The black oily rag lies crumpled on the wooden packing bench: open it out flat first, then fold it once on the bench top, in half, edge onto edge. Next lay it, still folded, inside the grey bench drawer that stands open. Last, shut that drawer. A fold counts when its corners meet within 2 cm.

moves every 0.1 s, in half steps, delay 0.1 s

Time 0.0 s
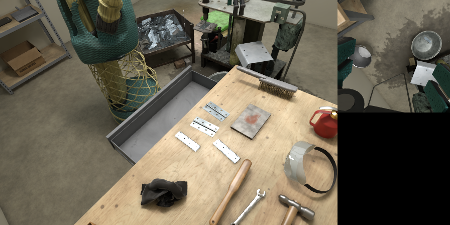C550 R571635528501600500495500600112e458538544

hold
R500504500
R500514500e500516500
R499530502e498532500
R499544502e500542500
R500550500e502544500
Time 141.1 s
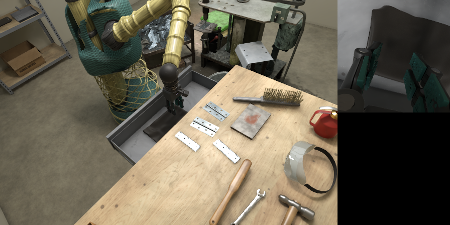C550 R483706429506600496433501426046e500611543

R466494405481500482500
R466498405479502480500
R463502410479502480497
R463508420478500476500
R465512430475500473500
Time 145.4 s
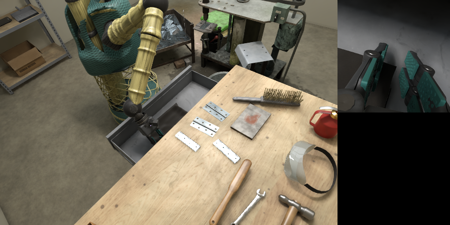C550 R467719387548579461434504425024e474601498

R506506507502500500491
R508506506
R505506505502500500495
R505506505500500500495
R505504505500500500500
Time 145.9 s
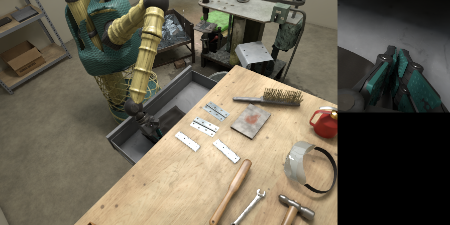C550 R468720388548579462434504425002e475601499

hold
hold
hold
R499494502
R495484505
R494470508
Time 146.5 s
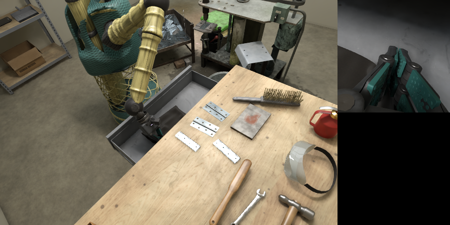C550 R468719389548579462434504425002e475601500

R494464510
R494468510
R496478507
hold
R499496502
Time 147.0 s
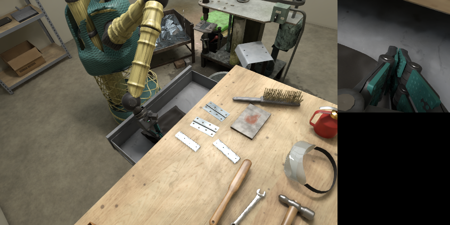C550 R466712391548579462434504425002e475597504

hold
hold
R500498500
R493498497
R478500495
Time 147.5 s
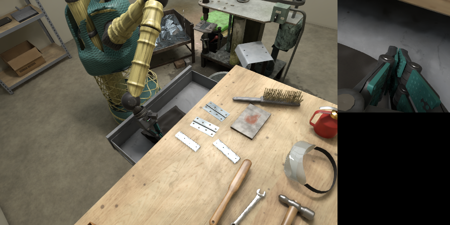C550 R466712390548579462434504425002e474597504

R468504493
R465510490
R473516488e483506471
R483520490
R492516494
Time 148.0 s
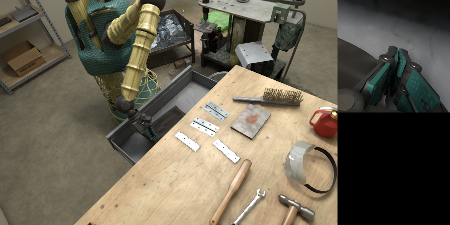C550 R458715387548579462434504425002e471598497

R498508499
hold
hold
hold
R493500506
R490500511500500500507
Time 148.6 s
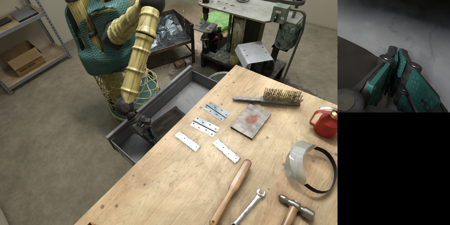C550 R458717387548579462434504425002e471599497

R492498508
R495494505500500500507
R499494502
R499492502
R497490503
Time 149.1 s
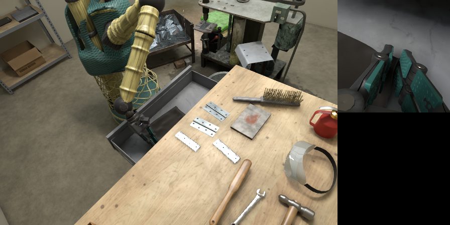C550 R456716389548579462434504425015e470598497

R493484506500500500505
R488470511
R488460517500500500505
R507456529
R532458542500500500504
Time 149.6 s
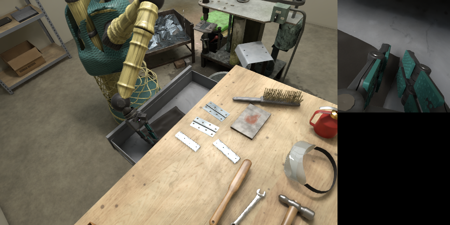C550 R454709392548579462433504425025e471594503

R561472551
R581488555500500500504e534488574
R589498557e534492574
R589502557
R589506557494500499500
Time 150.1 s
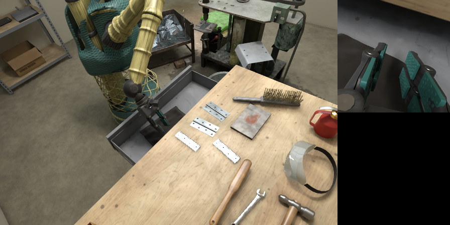C550 R474704406548579462433504425033e480591523

R587512558487502497500
R583516557485504495500
R576518554487502497500
R566518546489502496500
R554514537489502496500
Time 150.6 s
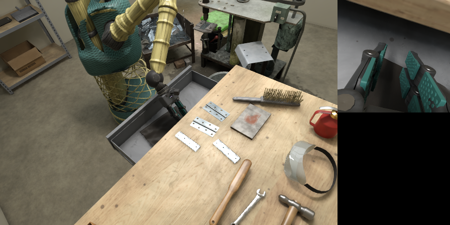C550 R497709421549573452432498427033e492598545

R537510526
R525506519496500499500
R512502509
hold
hold
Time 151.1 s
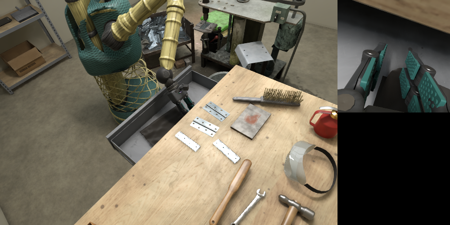C550 R504711426550570448431495428033e496602553

hold
hold
R499508496
R500516492
R501524487501500498500
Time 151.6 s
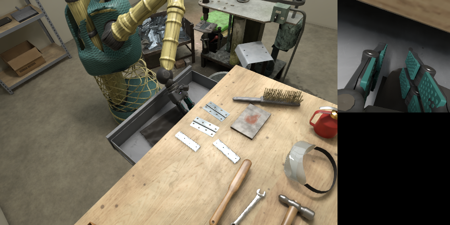C550 R504713425550570448431495428033e497604551

R501524487
R499522488501498498500
R500516492500498498491
R499508496
R499502502500500500483
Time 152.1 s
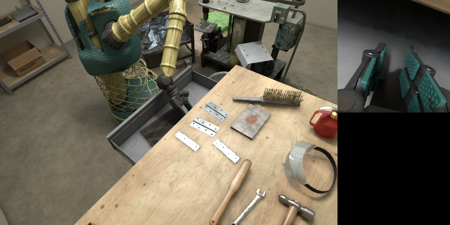C550 R505718422551569449432497427027e499607546

R499498502
R502498500500500500492
R500500500
R497500503500500500495
Re495494497
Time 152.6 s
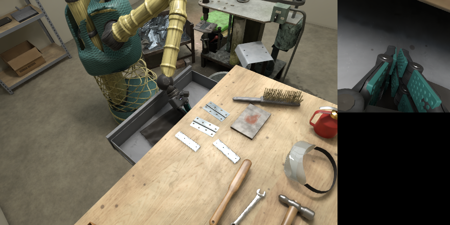C550 R504718422551569449432497427002e499608546

R500500500
hold
hold
hold
R499490506
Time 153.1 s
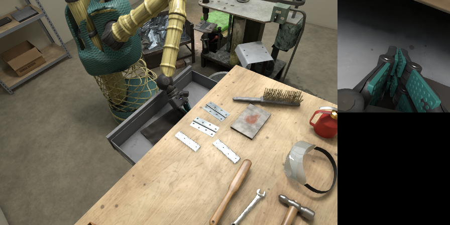C550 R504718422551569449432497427002e499607546

R499482513
R496482519
R495490524
R497500521
R498508517
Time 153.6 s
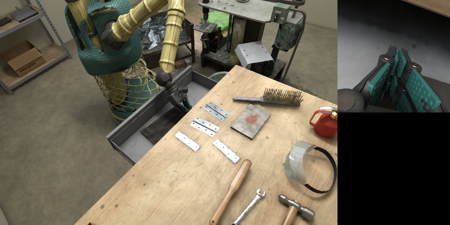C550 R504715427551569449432497427002e498605551

R498506511
hold
hold
hold
R495490503503500503500
R488478509506500507500
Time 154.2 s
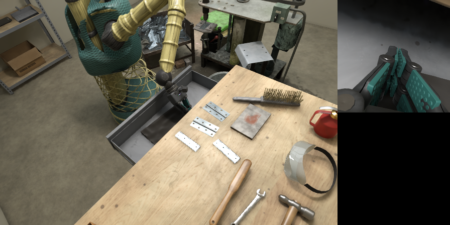C550 R503716428551569449432497427002e498605552

R480464513510500508500
R477458516513500511500
R470460519514500515500
R464468523514500515500
R463478525514500515500e463458507
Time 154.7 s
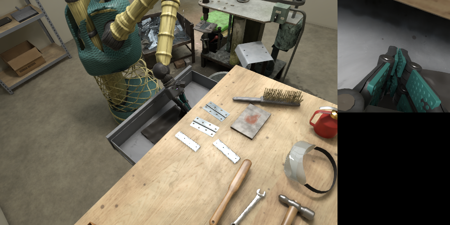C550 R497707433544579457432498427002e487590554

R464486523513500513500
R472492519511502510500
R481496515508500506500
R490498509503500505500
hold
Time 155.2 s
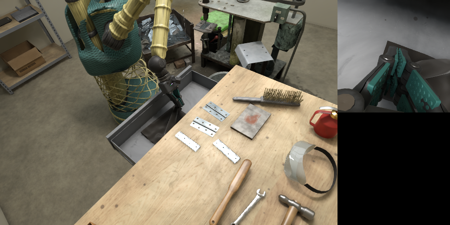C550 R490704437536586464432498427002e483585555

hold
hold
hold
hold
hold
R509506496497500495500
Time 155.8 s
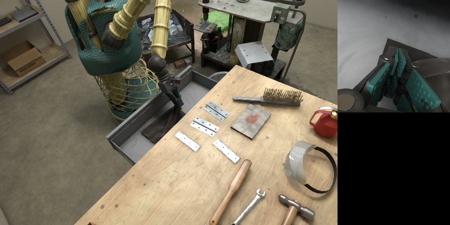C550 R489704438535587465432498427002e483585556

R521512491492500492500
R531518485487500489500
R539520481484500485500
R539522481484500483500
R535524482486500485500
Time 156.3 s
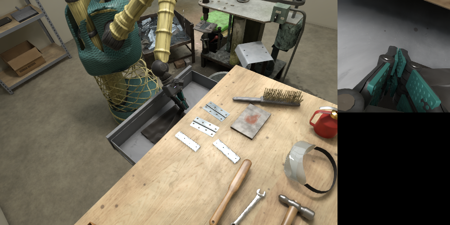C550 R497708434543579457432498427002e486589554

R531526483490500492500
R527528485
R522526489
R517520492500500498510
R509508496500500498507
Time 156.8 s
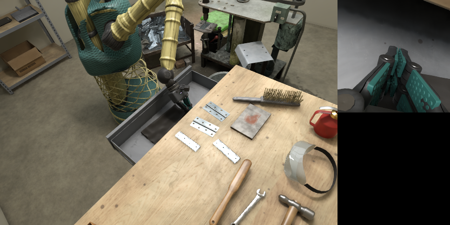C550 R504716430547574453432497427002e494599551

R502498500500500500510
R499494502
R499494502500500500509
R497490505
R494484508500500500503e487482505
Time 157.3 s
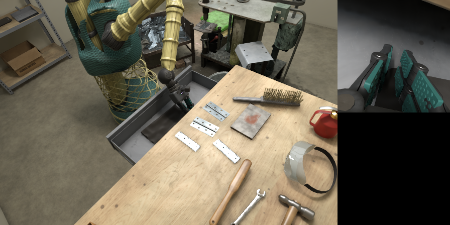C550 R505716430548574453432497427017e494600551

R487470513
R480460513500500500504
R465458498500500498500
R449462475501498498505
R438474447501498496500
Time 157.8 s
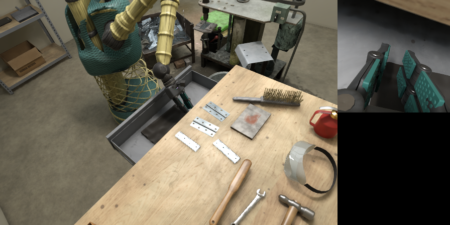C550 R497706429548574453432498427030e487591550

R434486429501498496503
R432494421501498496500
R432498419501498494500e463494396
R434504419e464500398
R438510418500500498503
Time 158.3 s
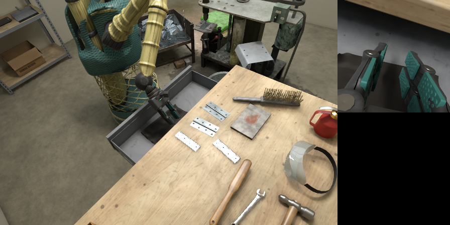C550 R478704408553572455433502425033e478589524

R444518419
R449522423
R456520434
R465514448
R475510465
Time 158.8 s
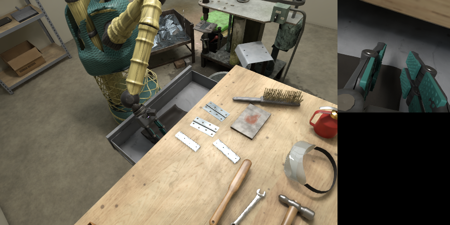C550 R466709390553572455433502425036e473594506

R482506475
R491502488e489502486
hold
hold
hold
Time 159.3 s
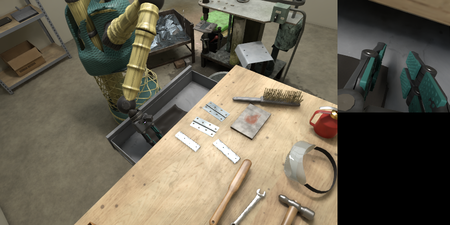C550 R463711385553572455433502426036e470596499

R502508501500500500497
R507518503
R509524502500500500497
R511526502502502500495
R509522504
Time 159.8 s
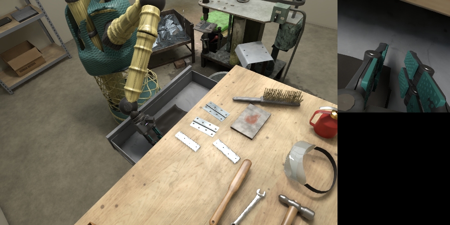C550 R465716385553572455433502426028e471599498

R505516503500500500494
R501508504
R500502502500500500493
R502498501
R504496499500500500495
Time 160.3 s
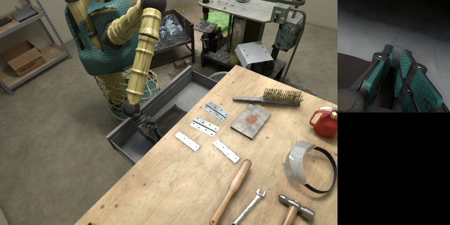C550 R466718385552572455433503426014e472600497

R500498500
R497498503500500500493
hold
R500498502
hold
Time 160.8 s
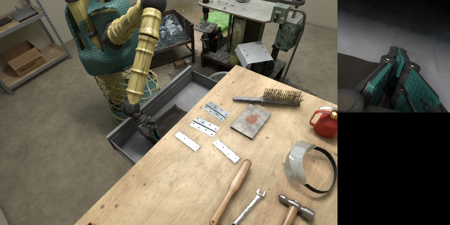C550 R466718385552572455433503426000e472600497

hold
hold
R500494500500500498511
R500492500500500498521
R500490502
R500490502500498500514
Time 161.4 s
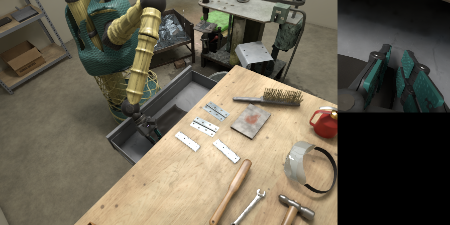C550 R466717385553572455433503426021e472600497

R499494502502498500500
R496502501503498497500
R498510500
R498514500500500500491
R499510502
